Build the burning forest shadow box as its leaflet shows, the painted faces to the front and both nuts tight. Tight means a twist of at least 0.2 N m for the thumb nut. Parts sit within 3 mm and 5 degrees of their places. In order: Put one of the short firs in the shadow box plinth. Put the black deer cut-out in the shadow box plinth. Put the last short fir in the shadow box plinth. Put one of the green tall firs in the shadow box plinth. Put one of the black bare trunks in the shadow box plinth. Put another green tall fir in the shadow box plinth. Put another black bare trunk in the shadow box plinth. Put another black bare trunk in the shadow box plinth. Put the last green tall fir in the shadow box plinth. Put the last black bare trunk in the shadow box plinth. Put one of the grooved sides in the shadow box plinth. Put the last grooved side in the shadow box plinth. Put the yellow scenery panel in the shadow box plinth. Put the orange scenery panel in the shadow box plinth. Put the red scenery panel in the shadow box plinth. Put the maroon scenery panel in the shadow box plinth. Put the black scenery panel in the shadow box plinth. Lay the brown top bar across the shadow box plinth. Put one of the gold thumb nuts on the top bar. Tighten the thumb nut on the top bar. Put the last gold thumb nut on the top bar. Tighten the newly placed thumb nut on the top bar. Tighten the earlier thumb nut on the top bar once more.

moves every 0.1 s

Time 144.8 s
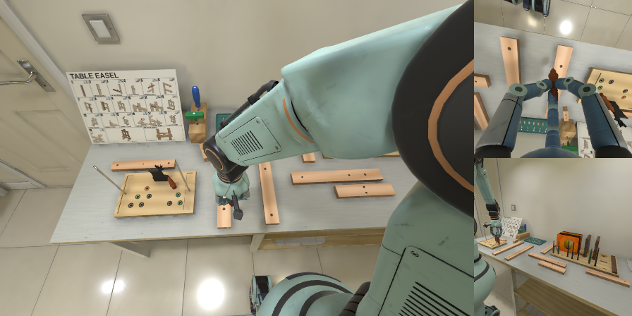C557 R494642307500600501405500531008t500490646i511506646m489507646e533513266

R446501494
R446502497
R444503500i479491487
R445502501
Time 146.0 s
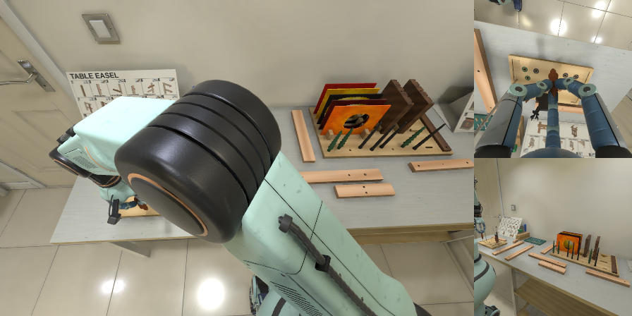C557 R424644306500600501405500531007t500490645i510506646m489507646e492538273

R473514524
R483517535
R490517541501500501500
R495516539
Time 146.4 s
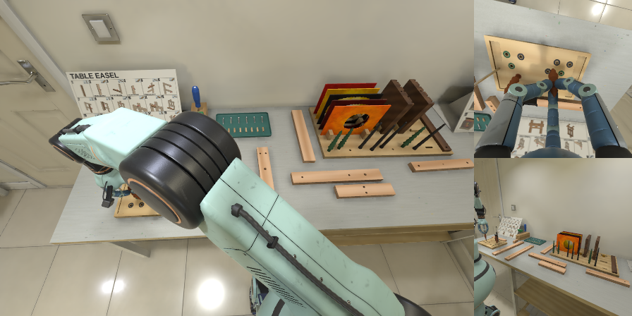C557 R416650318500600500405500531007t500490645i510506646m489507646e485553280

R498513533t500513494i479491487m521491487
R499510524
R499508516
R500504509
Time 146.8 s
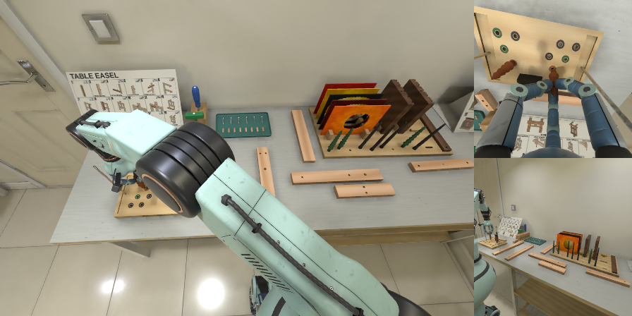C557 R415655331499600501405499531007t500491646i511506646m489507646e484562285

hold
R500500500
hold
hold
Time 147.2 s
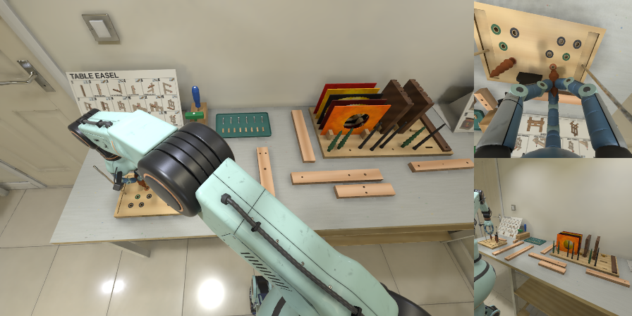C557 R415656332499600501405499531007t500491646i511506646m489507646e483563286

hold
hold
Rt500512493i478492487
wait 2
R501502499
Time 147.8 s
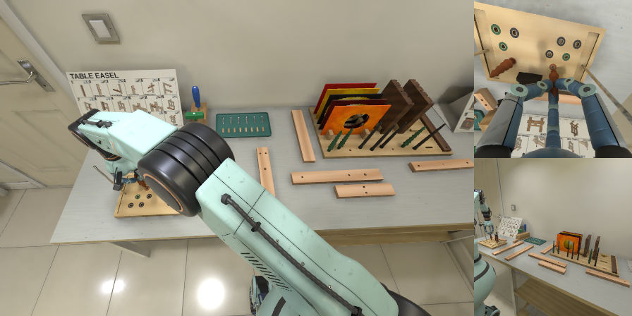C557 R415656332499600501405499531007t500491646i511506646m489507646e484563286

R502504498
R502505499
R501506500
hold
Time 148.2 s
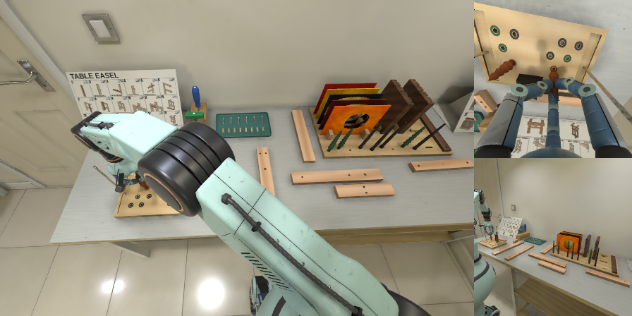C557 R416658331499600501405499531007t500491646i511506646m489507646e484563286

hold
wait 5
Ri478492486
R500501500
R500502500
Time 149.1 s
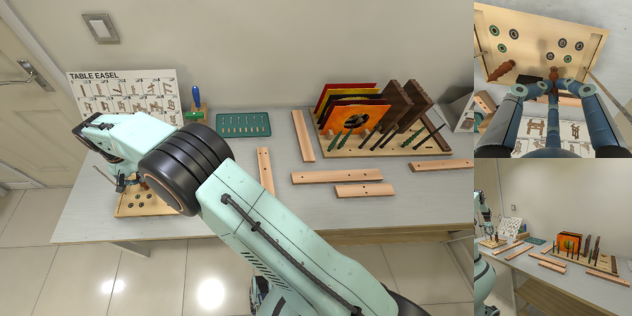C557 R416658331499600501405499531007t500491646i510507646m489507646e484563286

R499502500
R499503500
R500504499
R500504499
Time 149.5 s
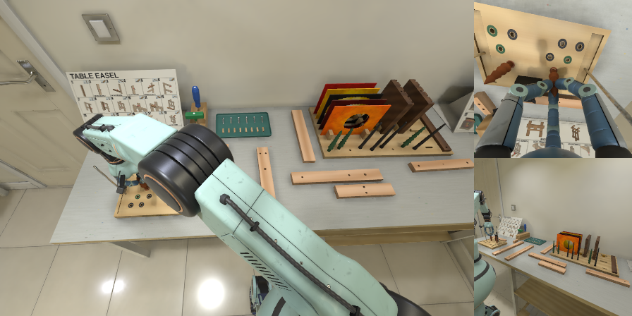C557 R416660331499600501405499531007t500491646i510507646m489507646e483564286

R500503500
R500502500
R500502500
R500503500
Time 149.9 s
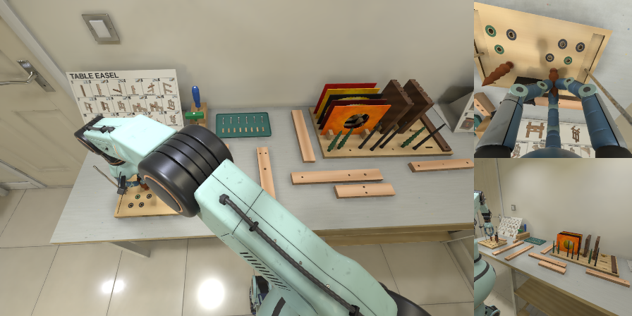C557 R415661331499600501405499531007t500491646i510507646m489507646e483564286

R500503501
R500503501
R500503500
R500503500
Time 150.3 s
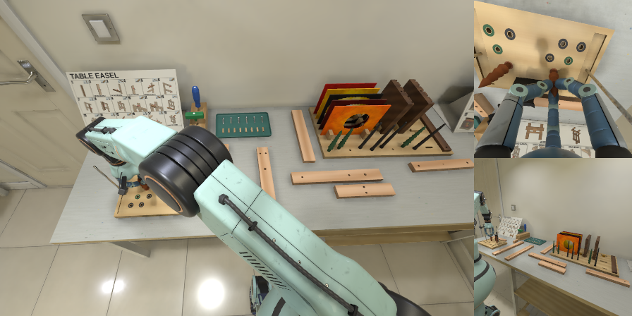C557 R415662331499600501405499531007t500491646i510507646m489507646e483565286

R501503500
R501503500
R500503500t500511494i477493486
hold
hold
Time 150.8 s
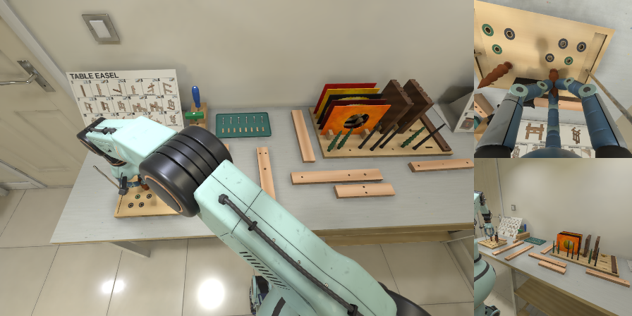C557 R415662332499600501405498531007t500491646i510507646m489507646e483565286

R500500500
hold
hold
hold
hold
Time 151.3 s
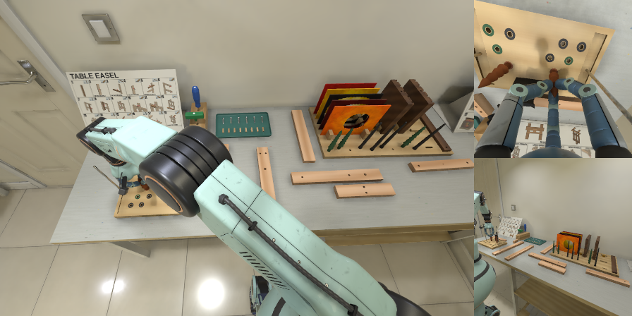C557 R415662331499600501405499531007t500491646i510507646m488507646e483565286

hold
hold
R501501500
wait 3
Rt500507496i484494491m516493491
Rt500502499i495498498m505498498
Rt500499500i501501500m499501500
Rt500497500i503502500m497502500
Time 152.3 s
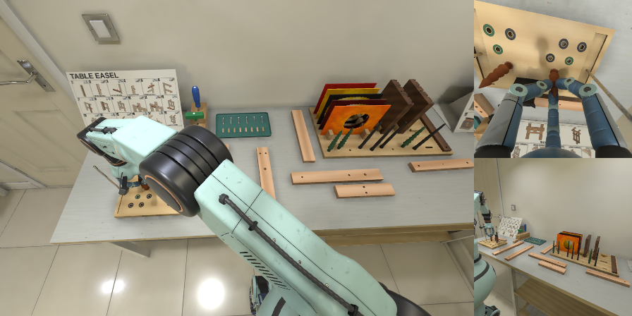C557 R416662332499600501405498531009t500490646i511507646m488508646e483565286

Rt500493500i504503500m496502500
Rt500490500i506503500m494503500
Rt500493500i504502500m496502500
Rm499500500
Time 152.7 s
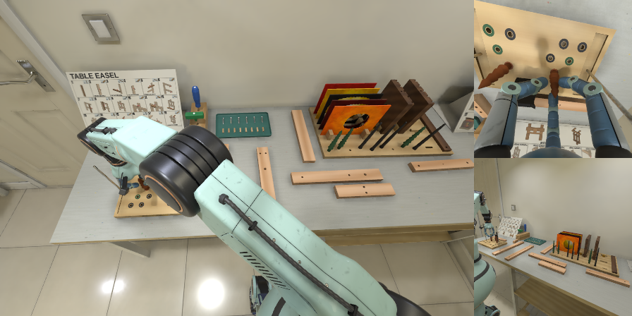C557 R416662331499600501405499531024t500481646i517510646m482511646e483565286

Rt500499501i501500500
hold
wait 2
R498494502t500497500i502501500m498501500
R497488504
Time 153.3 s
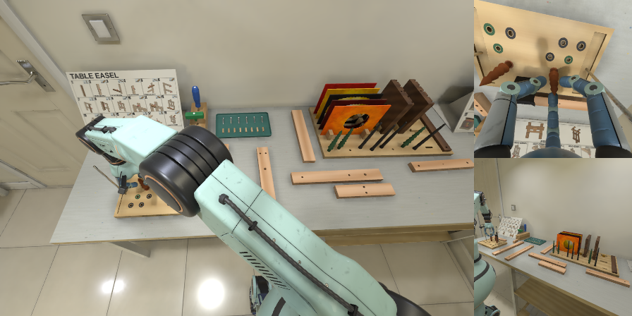C557 R415661332499600501405499531025t500479647i518510646m483510646e483565286

R498479503i502501500m498501500
R499471500
R500468490
R502470478
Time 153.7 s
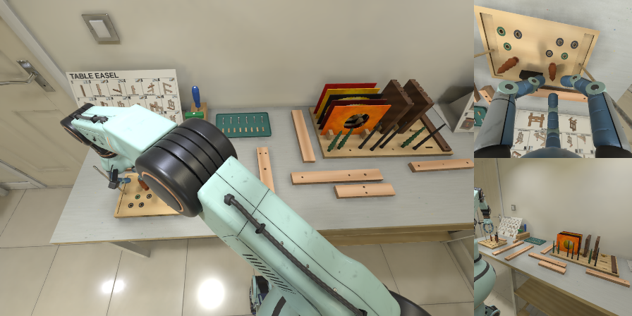C557 R415649330499600501405498531029t500477647i519511647m481511646e484559284

R506476466
R510484457
R516488456
R521490462
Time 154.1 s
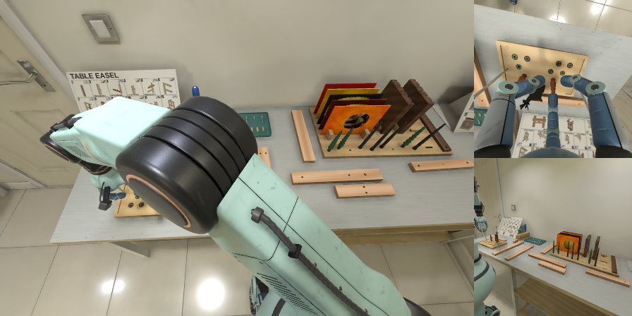C557 R420642312499600502405498531029t500477647i519511647m481511646e490543276

R530491472499502500500
R538494482499505500500
R544498492499506499500
R547501499499505499500
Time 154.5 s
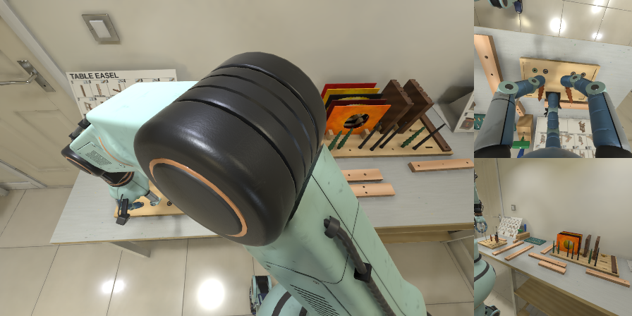C557 R437640305499600502407498537029t500477647i519511647m481511646e500530271

R550499502499505499500
R554496504499506499500
R555495503499506499500
R555496502499506499500
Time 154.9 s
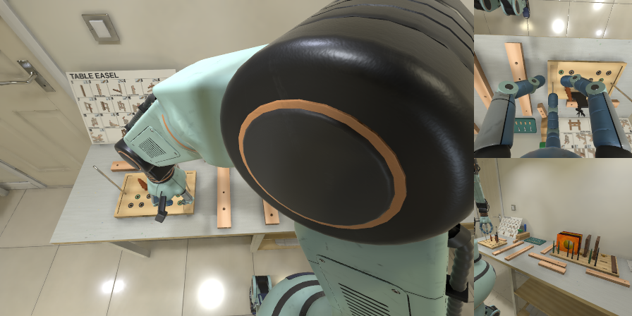C557 R460639306499600501411498545029t500477647i519511647m481511646e514521269

R554498501499506499500
R553500501500506499500
R553500504500506499500
R553500508500505499500
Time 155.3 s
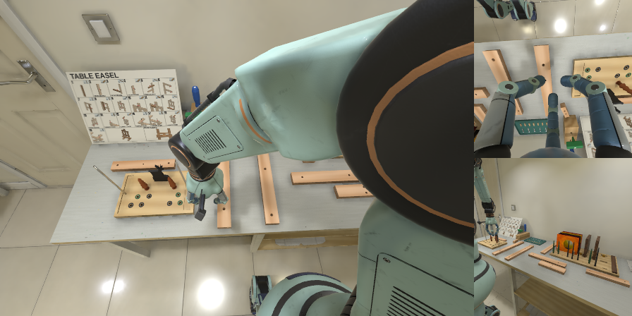C557 R483639307499600500415499553029t500477647i519511647m481511646e528514267

R551501511499504499500
R549502513500503498500t500501500
R548501517500503498500
R549499521500502499500
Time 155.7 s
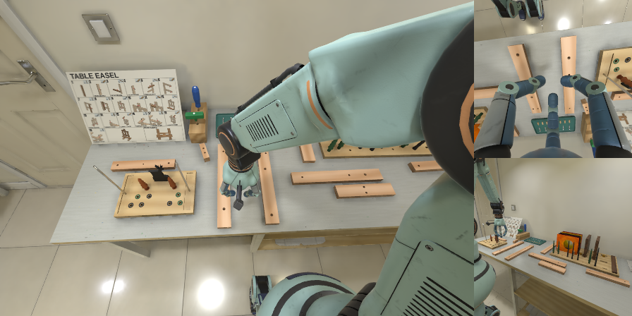C557 R503639312499600500417500556029t500477647i519511647m481511646e538511266

R548499525500502499500
R547499527500502499500t500502500i499499500m501499500
R547499528500502499500t500501500
R548500527501502499500
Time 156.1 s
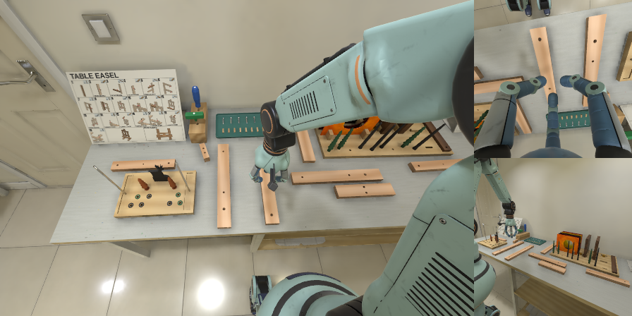C557 R526638324499600499419499559027t500479647i519511647m481511646e545511268

R548500528501503499500
R547499527
R547498527500502499500
R546497526500502499500
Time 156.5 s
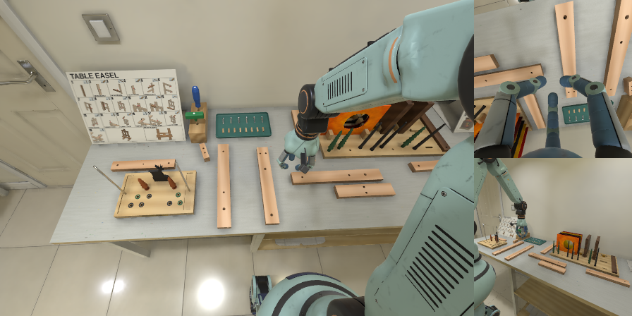C557 R547638335499600499422499562026t500479647i519511646m482510646e551513273

R545498525501502499500
R545499526501502499500t500502500i499499500m501500500
R547500527500503499500t500501500i499500500
R548500527
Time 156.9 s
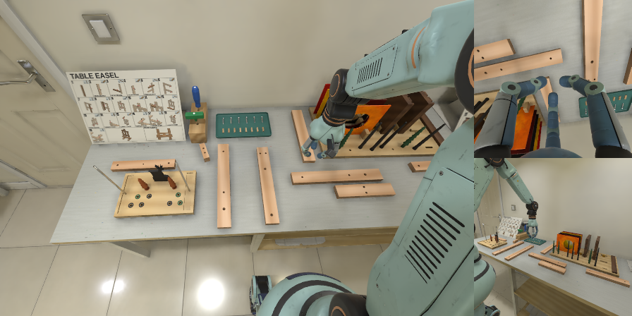C557 R564637345499600500424499565025t500480647i518510646m482510646e558517280

R547500526500502499500
R546500526501502499500
R545501526501502499500i500499500
R545503527500502499500
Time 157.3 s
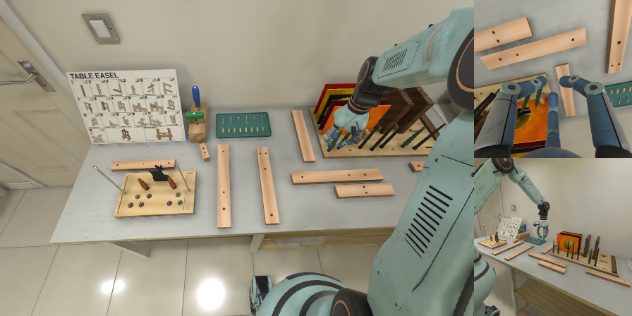C557 R585637356499600500426500567025t500480647i518510646m482510646e566523288

R540504531500502499500
R532506534
R520506533
R510506529
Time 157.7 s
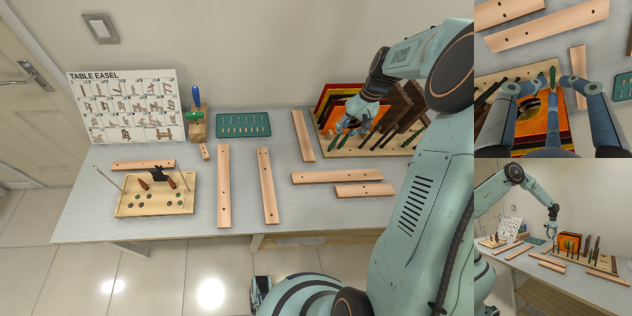C557 R599640369499600499427500568024t500480647i518510646m482510646e573534298

R505505521
R504504514
R502502507
hold
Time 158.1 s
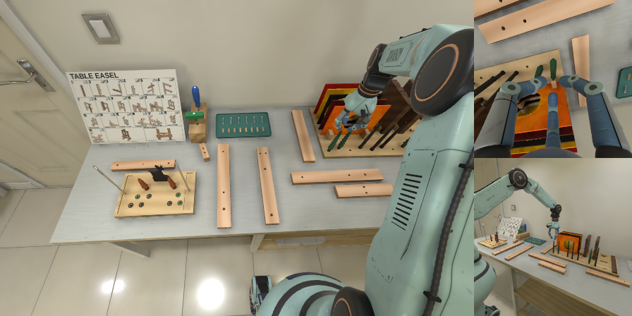C557 R601641376500600499427500568024t500480647i518510646m482510646e575540303

hold
hold
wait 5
R500502500
R499505500
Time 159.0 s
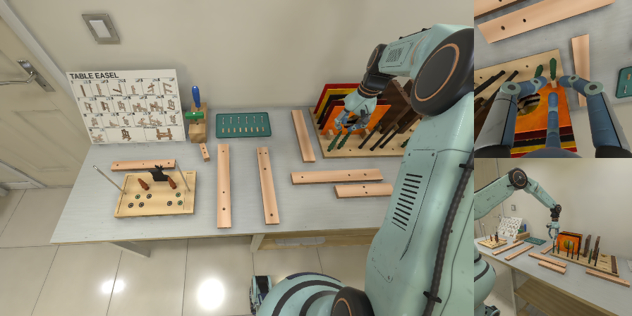C557 R601642376500600500427500568024t500480647i518510646m482510646e575540303

R499508500
R500510500
R500514499
R499515499
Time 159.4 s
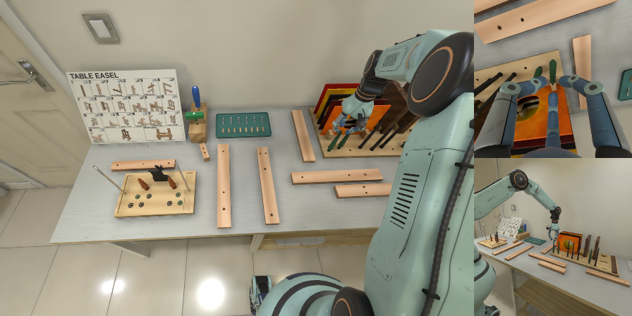C557 R601646376500600500427500568024t500480647i518510646m482510646e575542304

R500514500
R501512500
R501509500
R501506501
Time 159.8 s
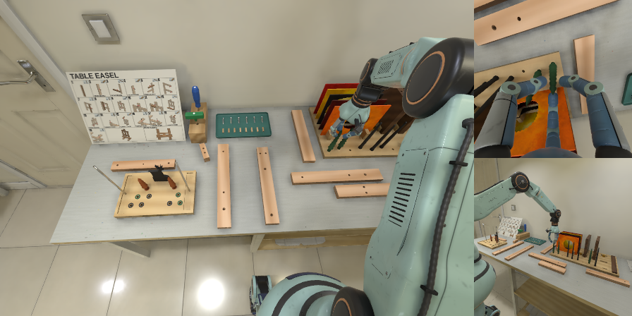C557 R601651376500600500427500568024t500480647i518510646m482510646e576544306

hold
hold
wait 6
R500499500t500502500i498499500m502499500
Rt500504498i496498498m504498498
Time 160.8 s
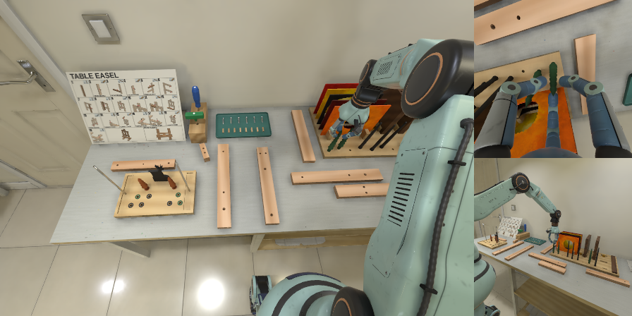C557 R601652376500600500427500568024t500480647i517510646m483510646e576544306

R499499500t500505500i496498500m503498500
Rt500505500i496498500m503498500
R500500500m502499501
Rt500505500i496498500m503498500
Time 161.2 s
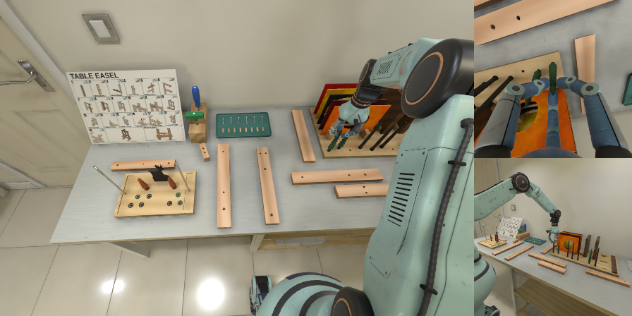C557 R601652376500600500427500568014t500486646i513507646m486508646e576544306

Rt500505500i496498500m503498500
Rt500505500m504498500
Rt500501499i498499499m502499499
Rt500507496i491494495m509494495
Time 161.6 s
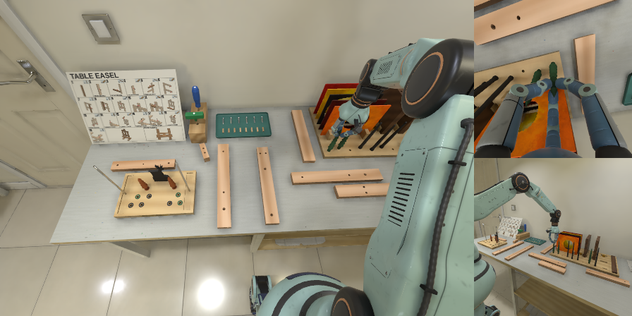C557 R601652376500600500427500568009t500489647i511507647m488507647e576544306

Rt500513492i483490489m516490489
Rt500515491i481489487m519489487
hold
hold
R500498500
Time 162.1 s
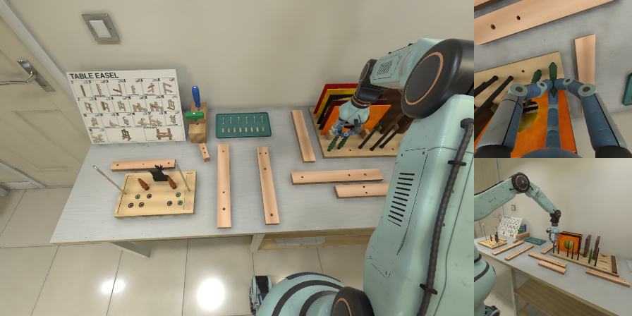C557 R601652376500600500427500568006t500490646i510505646m489506645e576544306

R500497500
R500495500
R500493500
R499491500
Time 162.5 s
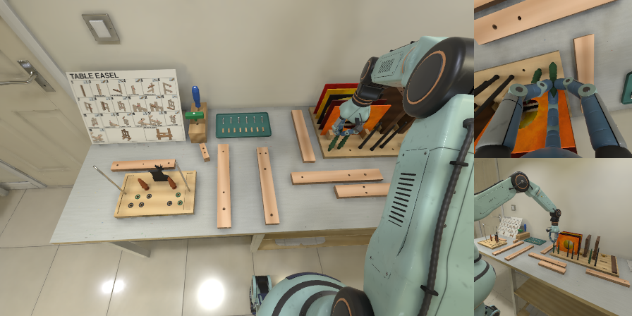C557 R601650376500600500427500568006t500490646i510505646m489506645e576543305

R499489500
R500490500
R501492500
R501494500
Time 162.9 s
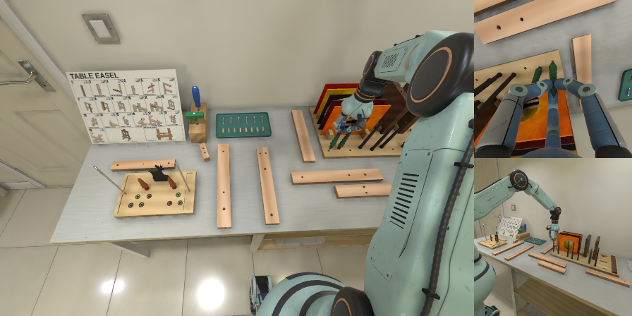C557 R601646376500600500427500568006t500490646i510505646m489506645e575541304

R500495500
hold
hold
hold
hold
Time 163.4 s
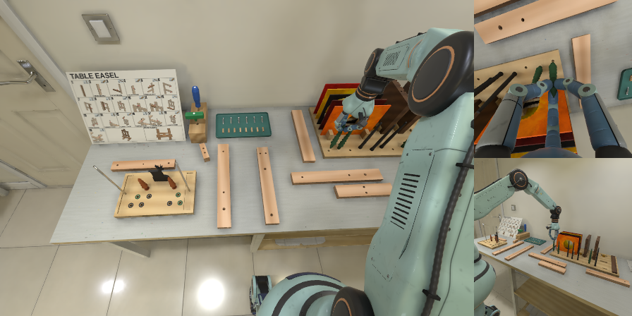C557 R601644376500600500427500568006t500490646i510505646m489506645e575541304

hold
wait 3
R499497494
R498494488
R496490480
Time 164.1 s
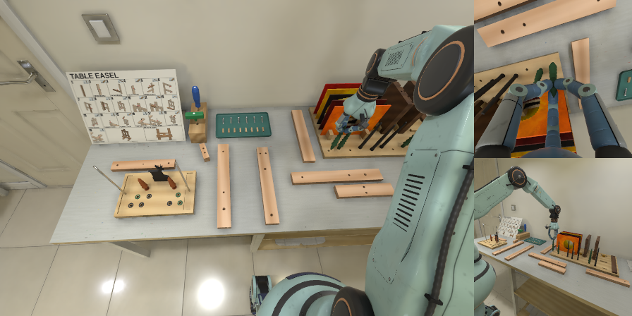C557 R600643374500600500427500568006t500490646i510505646m489506645e574539302

R493487473
R486487465
R478490459
R474493458
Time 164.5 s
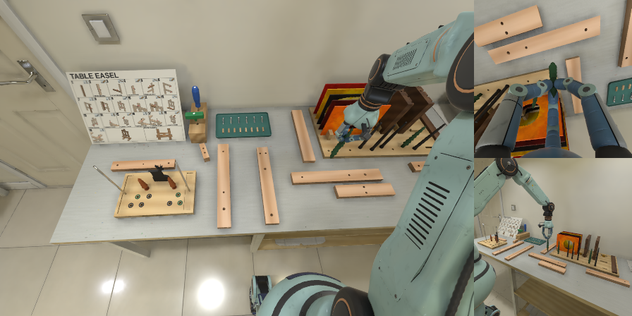C557 R594638359500600500427500568006t500491646i510505646m489506645e570527291

R471495460
R466497466499498501500
R461498471499495501500
R456498474500493500500
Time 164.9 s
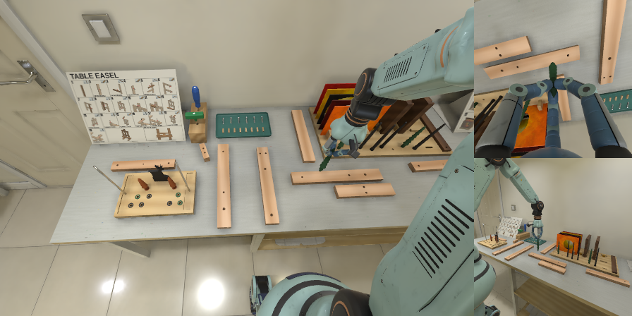C557 R577637343500600501424500564006t500491646i510505646m489506645e563517280

R453499476500493500500
R452499477500494501500
R453499479499494501500
R452499478499493501500i481491487
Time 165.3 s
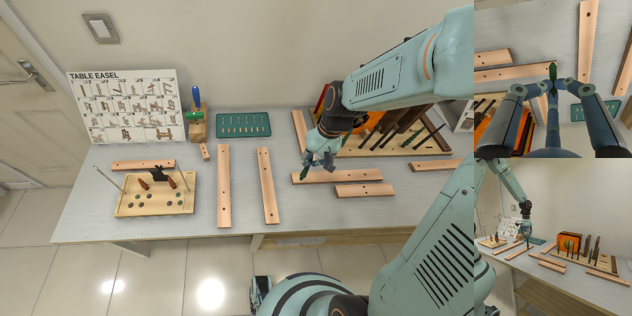C557 R556636333500600501418500557006t500491646i510505646m489506645e555513272

R451499476500493501500
R452499476500494501500
R452499476500494501500
R452500476500493502500
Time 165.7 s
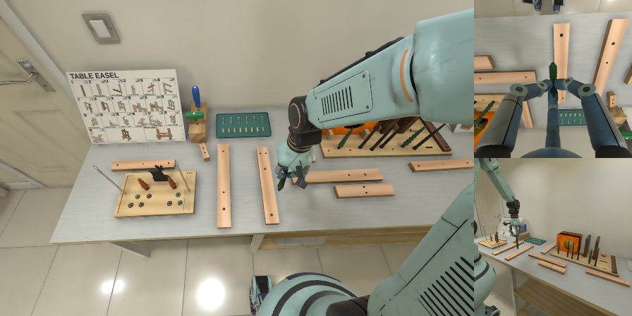C557 R538636324500600501413500550006t500491645i510505645m489506645e549510265

R451500476499493502500
R450500477499493501500
R449499480500493501500
R450498481500494501500
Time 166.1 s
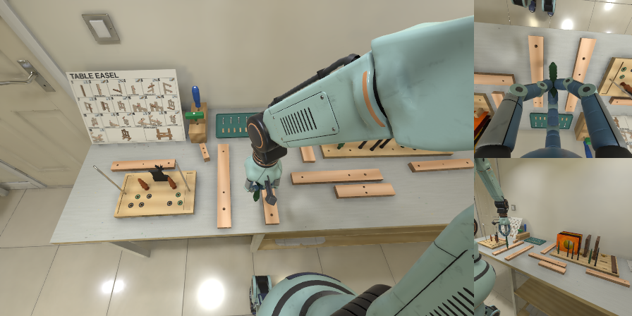C557 R517636314500600501409499540006t500491645i510505645m489506645e544509261

R449498482500494501500
R450499484499494502500
R449500487499495502500
R447501489500497501500
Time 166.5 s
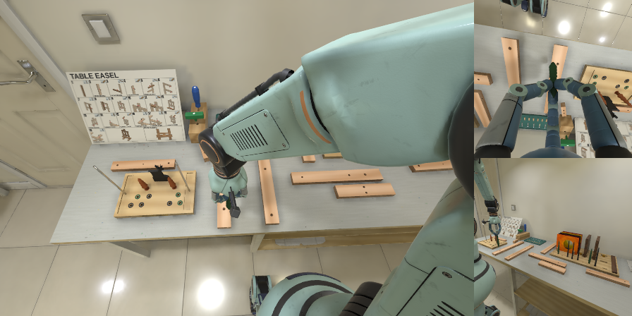C557 R495635307499600501405498533006t500491645i510505645m489506645e537510262

R448502490
R448502493
R448501497
R446501499
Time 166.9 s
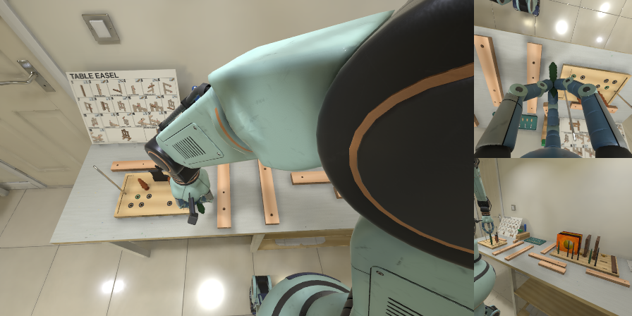C557 R472636304499600502405499532006t500491645i510505645m489506645e525514265

R443502499
R444502500t500513493
R447502500
R450501500
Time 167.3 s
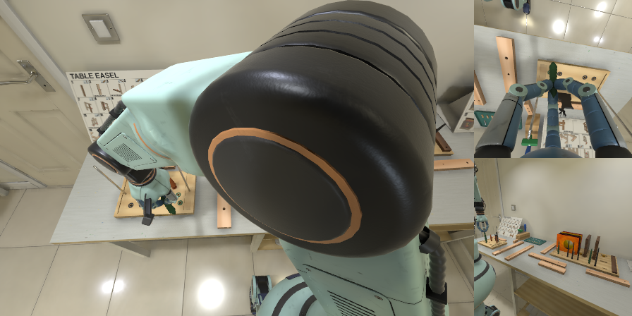C557 R446637304499600501405499532006t500491645i510505645m489506645e510522268

R449500499
R449500498
R449501499
R452504505
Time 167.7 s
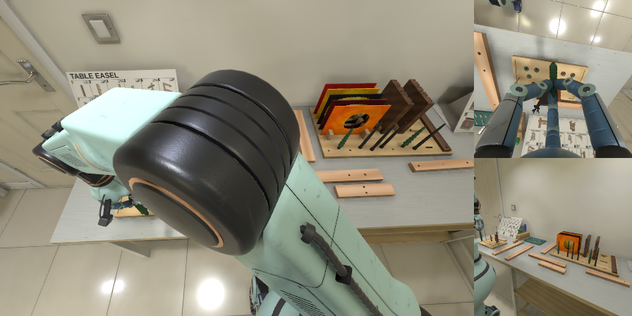C557 R426636303499600501405499532006t500491645i509505645m489506645e496533270

R456507512
R468509523
R479510532
R487511535
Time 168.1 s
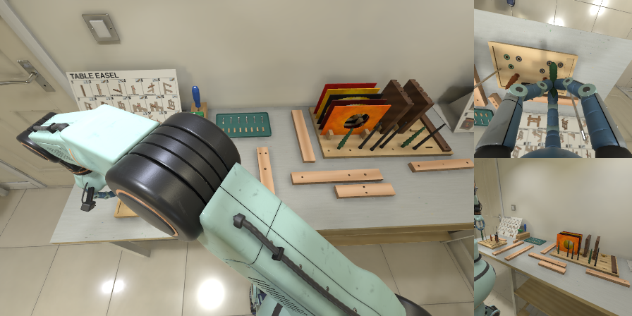C557 R412640313499600501405499532006t500491645i509505645m489506645e486548275

R492511531
R495508523
R496505515
R499502508
